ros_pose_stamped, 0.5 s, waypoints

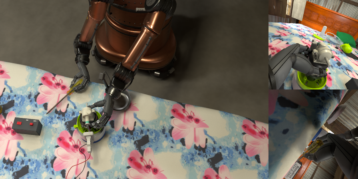R 610 -146 12, 87 -42 -27, 44 90 0, 18, tips 13 22 105, 17 53 106, 3 53 106, -10 49 103. L 772 -5 137, 56 -75 -35, -81 -59 -1, 56, tips 13 -4 106, 18 -71 105, 3 -72 105, -11 -76 102. Camera 1172 264 1273, -44 -11 -89, -25 97 1
right_pose: {position: {x: 0.6100, y: -0.1458, z: 0.0122}, orientation: {x: 0.178, y: 0.775, z: -0.136, w: 0.591}}
right_gripper: {position: 0.0180}
right_thumb: {thumb_x: 0.0127, thumb_y: 0.0223, thumb_z: 0.1052}
right_index: {index_x: 0.0175, index_y: 0.0532, index_z: 0.1057}
right_middle: {middle_x: 0.0035, middle_y: 0.0527, middle_z: 0.1058}
right_ring: {ring_x: -0.0102, ring_y: 0.0491, ring_z: 0.1026}
left_pose: {position: {x: 0.7723, y: -0.0055, z: 0.1375}, orientation: {x: 0.731, y: -0.374, z: 0.510, w: 0.255}}
left_gripper: {position: 0.0555}
left_thumb: {thumb_x: 0.0129, thumb_y: -0.0035, thumb_z: 0.1058}
left_index: {index_x: 0.0177, index_y: -0.0714, index_z: 0.1055}
left_middle: {middle_x: 0.0034, middle_y: -0.0719, middle_z: 0.1053}
left_ring: {ring_x: -0.0107, ring_y: -0.0761, ring_z: 0.1020}

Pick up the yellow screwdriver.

right_pose: {position: {x: 0.6101, y: -0.1457, z: 0.0122}, orientation: {x: 0.178, y: 0.775, z: -0.136, w: 0.591}}
right_gripper: {position: 0.0000}
right_thumb: {thumb_x: 0.0180, thumb_y: 0.0633, thumb_z: 0.0825}
right_index: {index_x: 0.0168, index_y: 0.0272, index_z: 0.0932}
right_middle: {middle_x: 0.0040, middle_y: 0.0378, middle_z: 0.0984}
right_ring: {ring_x: -0.0102, ring_y: 0.0483, ring_z: 0.1025}
left_pose: {position: {x: 0.7723, y: -0.0054, z: 0.1375}, orientation: {x: 0.732, y: -0.373, z: 0.510, w: 0.256}}
left_gripper: {position: 0.0409}
left_thumb: {thumb_x: 0.0159, thumb_y: -0.0457, thumb_z: 0.0971}
left_index: {index_x: 0.0173, index_y: -0.0452, index_z: 0.1005}
left_middle: {middle_x: 0.0037, middle_y: -0.0591, middle_z: 0.1026}
left_ring: {ring_x: -0.0102, ring_y: -0.0692, ring_z: 0.1021}
